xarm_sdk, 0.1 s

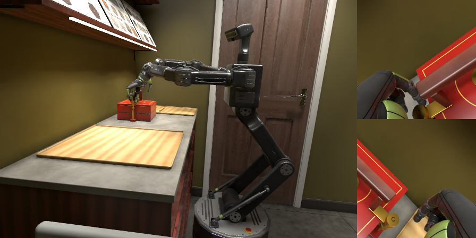R 667 -217 1032, 0 0 -100, 98 19 0, 22, tips 15 21 124, 16 73 125, 6 43 74, -10 40 66, -21 39 59. L 674 60 993, 0 0 -100, -100 -4 0, 5, tips 4 -32 125, 26 -61 125, 7 -44 70, -9 -39 63, -21 -39 56. Base. Camera 289 1425 1196, 7 -97 -22, -100 -8 4
right.set_servo_cartesian([666.5, -217.1, 1032.4, -179.9, -0.1, 100.7])
right.set_gripper_position(198)
right.move_thumb(15.3, 20.9, 124.1)
right.move_index(15.6, 73.2, 125.2)
right.move_middle(6.4, 43.4, 74.4)
right.move_ring(-10.3, 40.2, 65.8)
right.move_little(-21.5, 39.3, 59.3)
left.set_servo_cartesian([674.5, 60.1, 993.3, -179.9, 0.1, -87.9])
left.set_gripper_position(45)
left.move_thumb(4.5, -32.4, 124.8)
left.move_index(25.8, -61.3, 125.4)
left.move_middle(6.7, -43.7, 70.1)
left.move_ring(-9.4, -39.5, 63.4)
left.move_little(-21.5, -39.4, 56.4)
base.move(0.0, 0.0, 0.0)

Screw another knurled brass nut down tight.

right.set_servo_cartesian([666.7, -217.1, 1032.3, -179.9, 0.0, 100.7])
right.set_gripper_position(199)
right.move_thumb(15.4, 20.7, 124.2)
right.move_index(15.5, 73.2, 125.1)
right.move_middle(6.3, 43.5, 74.6)
right.move_ring(-10.4, 40.5, 65.0)
right.move_little(-21.1, 39.1, 59.3)
left.set_servo_cartesian([674.8, 59.9, 993.1, -179.9, 0.1, -88.0])
left.set_gripper_position(0)
left.move_thumb(0.5, -35.4, 124.8)
left.move_index(28.8, -59.3, 125.4)
left.move_middle(6.6, -43.8, 69.6)
left.move_ring(-9.4, -39.5, 63.1)
left.move_little(-21.3, -39.9, 56.0)
